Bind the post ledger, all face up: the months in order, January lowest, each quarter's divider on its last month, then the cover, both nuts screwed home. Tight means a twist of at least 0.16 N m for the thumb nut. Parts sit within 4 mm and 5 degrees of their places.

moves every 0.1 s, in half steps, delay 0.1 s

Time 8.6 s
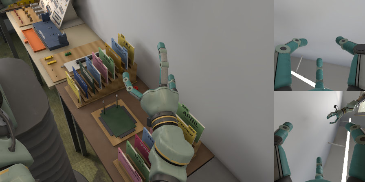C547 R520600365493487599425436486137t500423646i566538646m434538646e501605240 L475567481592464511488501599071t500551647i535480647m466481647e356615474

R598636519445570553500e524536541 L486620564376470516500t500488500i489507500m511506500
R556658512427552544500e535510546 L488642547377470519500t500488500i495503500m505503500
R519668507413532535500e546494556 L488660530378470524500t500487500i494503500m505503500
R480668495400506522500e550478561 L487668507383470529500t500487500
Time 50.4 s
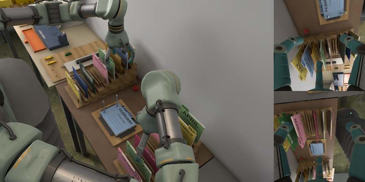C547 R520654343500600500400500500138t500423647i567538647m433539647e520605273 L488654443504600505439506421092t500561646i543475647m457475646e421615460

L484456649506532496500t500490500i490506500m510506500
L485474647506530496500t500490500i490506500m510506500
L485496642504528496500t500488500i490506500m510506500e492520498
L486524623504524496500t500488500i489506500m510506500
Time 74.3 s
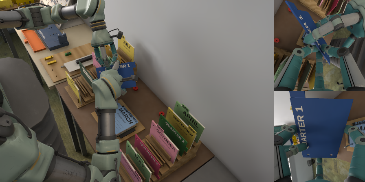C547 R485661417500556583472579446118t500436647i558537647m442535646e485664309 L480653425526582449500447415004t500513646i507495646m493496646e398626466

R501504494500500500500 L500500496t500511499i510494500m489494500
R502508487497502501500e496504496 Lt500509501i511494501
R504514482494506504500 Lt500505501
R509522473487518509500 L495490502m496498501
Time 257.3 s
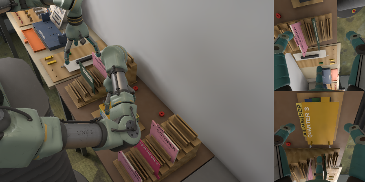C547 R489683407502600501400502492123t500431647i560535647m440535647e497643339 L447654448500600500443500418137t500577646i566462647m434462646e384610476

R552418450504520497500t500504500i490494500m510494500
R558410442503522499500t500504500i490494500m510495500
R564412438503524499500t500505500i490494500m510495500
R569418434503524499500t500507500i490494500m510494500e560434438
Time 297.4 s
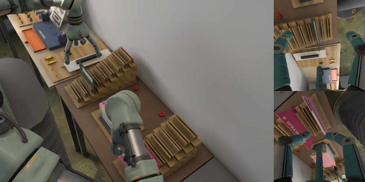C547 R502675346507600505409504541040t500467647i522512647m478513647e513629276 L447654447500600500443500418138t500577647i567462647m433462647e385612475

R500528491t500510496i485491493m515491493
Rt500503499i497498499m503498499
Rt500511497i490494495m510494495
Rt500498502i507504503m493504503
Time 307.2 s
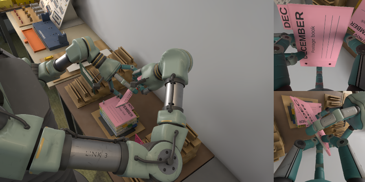C547 R512650398461582542499455589000t500496646i511507646m495504645e519623308 L505659403579553470443582494118t500568647i558466647m442467647e400668421

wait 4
L497494501
hold
hold
L497494501e500494518
Le493480550
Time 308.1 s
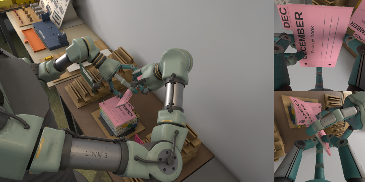C547 R512650398461582542499455589000t500496646i511507646m495504645e519623308 L505659403579554470443582495117t500566646i558465647m443466646e400668421

Le489464581
Le486450600
Le488442606
Lm501501502e491434603
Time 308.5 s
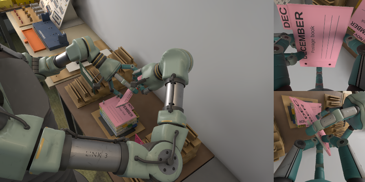C547 R512650398461582542499454589000t500496646i511507646m495504645e519623308 L505659403579554470443582495117t500566646i558465647m443467646e399664430

Le497430597
Lm502503503e501424592
Le505422585
Lm504504502e508418578
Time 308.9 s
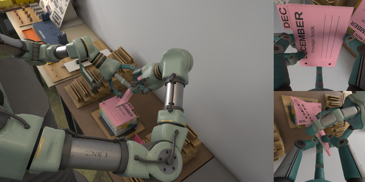C547 R512650398461582542499455589000t500496646i511507646m495504645e519623308 L505659403579553471443582495118t500567646i558465647m442466647e398655445

R496500500t500513492i483490490m516491489 Lm505504500e510430561
Rt500501500i499500500m501500500 L496498500
R496502500t500499500i501500500m499501500
R495502502t500497500i502501500m498501500 L496500500
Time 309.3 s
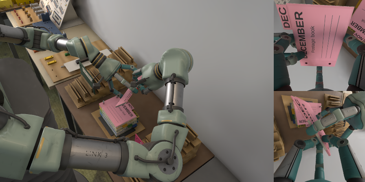C547 R512650398461582542499455589002t500495646i512508646m494504646e519623308 L505659403579553471443582494117t500567646i558465647m443468648e399644455

R495502502t500497499i502501499m498501499 L496500500
R495502502t500490500i506503500m493503500 L495500502
R498498499t500487500i511505499m490505500 L494504504m501500499
R500490496t500488501i509504500m490505501 L490510506m501499498
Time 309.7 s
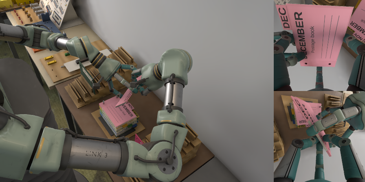C547 R511650399461582541499455589010t500490646i515510646m491506646e519623309 L505659403579553470443582494117t500566646i558465647m443467647e399643456

R507478486i503501500 L486516506497492505500m500499498
R513466473499496497500i498498501 L482524505495482515500m502501499
R521466453497488492500t500499500i496497501 L481528497491468527500i495506501m503503500
R525472427496476485500i497498500 L483528489489456539500t500493501m504505502
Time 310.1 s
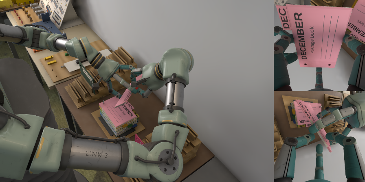C547 R512649397461582541499455589030t500478647i522513646m482511646e520622307 L503662405579555472441580492118t500565646i558464647m442465645e397644455

R528486402495464475500e511472450 L484528483488448547500
R527500382492452467500e508478439 L486528479486442551500
R526512375490446462500 L486528479485440553500
R522522375489442459500 L486528479484438555500e591484456
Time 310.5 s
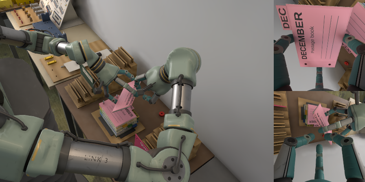C547 R517646385464587534481458589028t500478647i519511647m481511646e522617300 L501667403570570486429565472117t500566647i558464647m443467646e404647450

R514532391487440458500 L487528482484438555500e593470461
R504542411487440458500 L486528484486438555500e594456468
R495550433487440458500 L486530484486438555500e588452470
R489556450487440458500 L486530484486436555500
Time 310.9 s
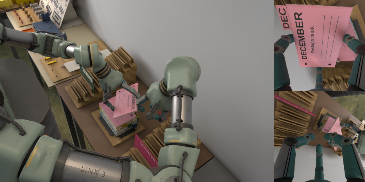C547 R520650368474594521451468581028t500478647i519511646m481511646e521616290 L499672401553585497427544447117t500566647i558464647m443467646e417644444

R485560459487440458500 L487534487485438553500
R483564462489442459500 L487538487486440551500
R485568468492448462500 L488546492486446547500
R487572473493458470500e468566488 L488556496488454541500
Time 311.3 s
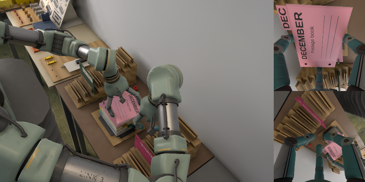C547 R519660359493599508420490560028t500478647i519511646m481511646e519620287 L496679398523597504442517420117t500566647i558464647m443467646e429637439

R489568481495470478500 L490558502491464531500
R492558489495482487500 L491552504494474521500
R494542495 L494536504496484513500
hold
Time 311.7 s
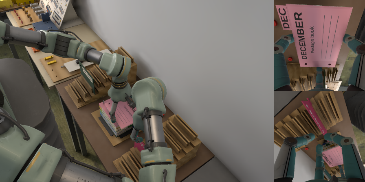C547 R518671355506600505410503543028t500478647i519511646m481511646e515629284 L494687398503600501459502409117t500566647i558464647m443467646e433636435

L497506501
hold
hold
hold
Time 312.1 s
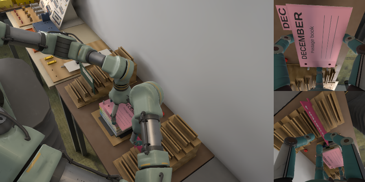C547 R518674355507600504409504542028t500478647i519511646m481511646e513632284 L494690398500600500462500407117t500566647i558464647m443467646e433637434

hold
hold
R496496503
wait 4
R497510501 L489498513
R498524499501500498500 L479498523
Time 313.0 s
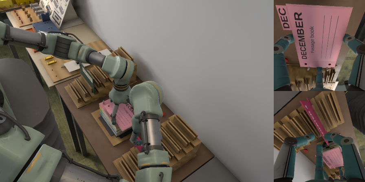C547 R518674355507600504409504542028t500478647i519511646m481511646e513632284 L494690398500600500462500407117t500566647i558464647m443467646e433637434

R498540499 L470498539
R498546499 L463498544
R496542500 L465498543
R496534500 L469498536e471508526
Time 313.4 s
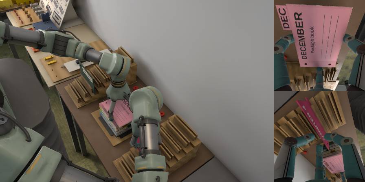C547 R518679355507600505409504542028t500478647i519511646m481511646e511636284 L491690403500600500462500407117t500566647i558464647m443467646e430637438

R496522500 L479498525
L486500515
R498502499 L492502507
L496502503
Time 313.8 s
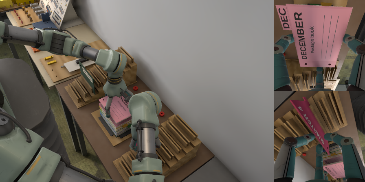C547 R518684355507600505409505542028t500478647i519511646m481511646e509639284 L487691407500600500462500407117t500566647i558464647m443467646e426638441

L497502501
L497502501
L496504500
hold
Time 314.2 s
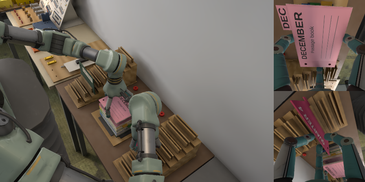C547 R518684355507600505409505542028t500478647i519511646m481511646e509639283 L487692408500600500462500407117t500566647i558464647m443467646e426638441

L496502500
hold
hold
hold
hold
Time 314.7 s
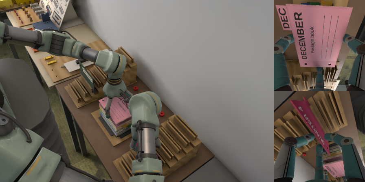C547 R518684355507600505409505542028t500478647i519511646m481511646e509639283 L487692408500600500462500407117t500566647i558464647m443467646e425639441

hold
Rt500505500i496498500m504498500 L498500499
L498504499
Rt500505500i496498500m504498500 L498506499
Rt500505500i496497500m504497500 L497506501
Rt500505500i496497500m504497500 L497504501
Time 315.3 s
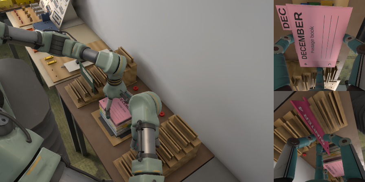C547 R518684355507600505409505542019t500483647i516509647m485509647e509639283 L487693408500600500462500408117t500566647i558464647m443467646e425639441

Rt500505500i496497500m504497500
Rt500505500i495498500m505498500
Rt500505500i495498500m505498500
Rt500505500i495498500m505498500
